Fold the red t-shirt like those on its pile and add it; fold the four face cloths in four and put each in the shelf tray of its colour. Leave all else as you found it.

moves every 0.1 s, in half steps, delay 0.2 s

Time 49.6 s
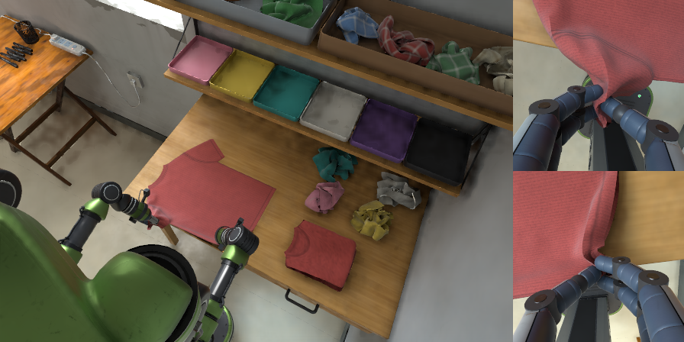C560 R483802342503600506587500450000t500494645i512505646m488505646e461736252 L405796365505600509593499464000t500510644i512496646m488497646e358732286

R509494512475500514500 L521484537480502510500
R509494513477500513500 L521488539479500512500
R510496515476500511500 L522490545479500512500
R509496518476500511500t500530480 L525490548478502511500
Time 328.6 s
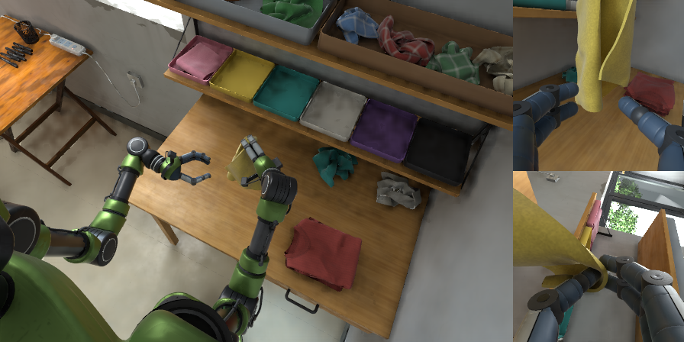C560 R500710394454510588468405494000t500495646i512509648m488509648e492737278 L462749394598518511512500401042t500530645i512471647m488471646e387740321

hold
hold
hold
hold
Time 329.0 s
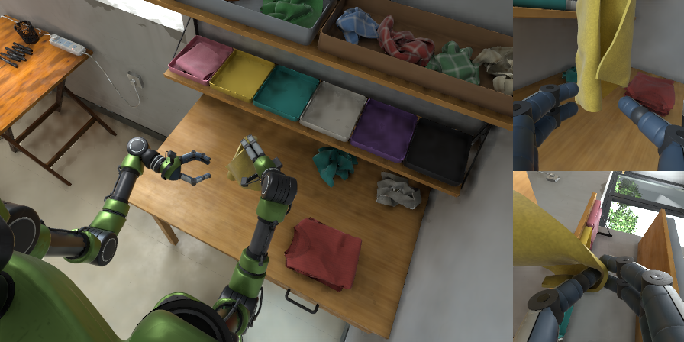C560 R500710394454510588468405494000t500495646i512509648m488509648e492737278 L462749394598518511512500401042t500530645i512471647m488471646e387740321

hold
hold
hold
hold
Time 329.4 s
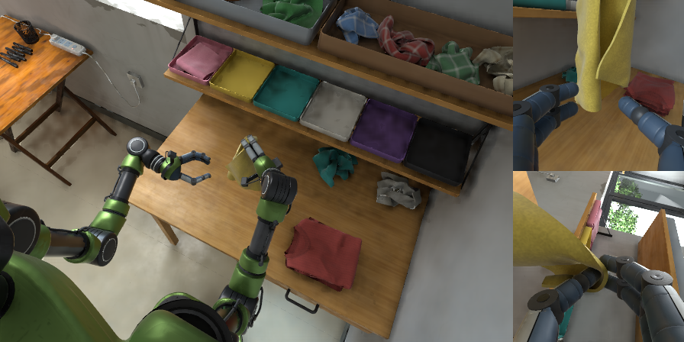C560 R500710394454510588468405494000t500495646i512509648m488509648e492737278 L462749394598518511512500401042t500530645i512471647m488471646e387740321

hold
L504498500500502500500t500495500i500505500m500505500
L512496504500504500500
L520494507500506500500t500495500i500505500m500505500
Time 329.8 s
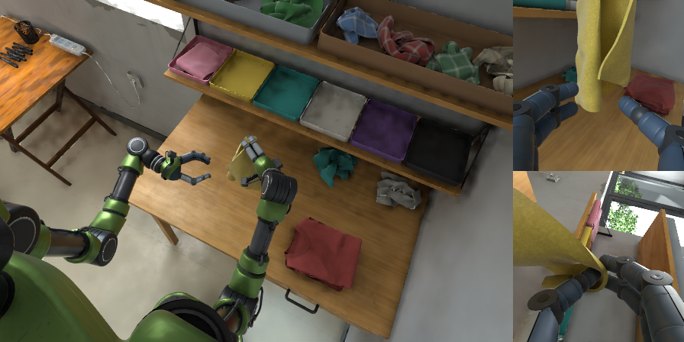C560 R500710394454510588468405494000t500495646i512509648m488509648e492737278 L462749394598518511512500401042t500530645i512471647m488471646e387740321

L527494509500506500500m500502500
L531494509500506500500t500491497i500507498m500506498
L533494509500506500500t500496499i500503499m500503499
L534496506500508500500t500501501i500499501m500500501
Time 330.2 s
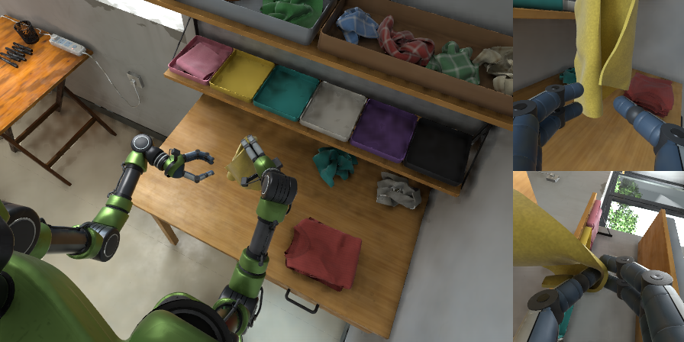C560 R500710394454510588468405494000t500495646i512509648m488509648e492737278 L466749396598517508508500400031t500524645i512477647m488476646e388739324

L535496502500508500500i500497501
L533498498500508500500
L533498491500508500500
L532498490500508500500t500501500
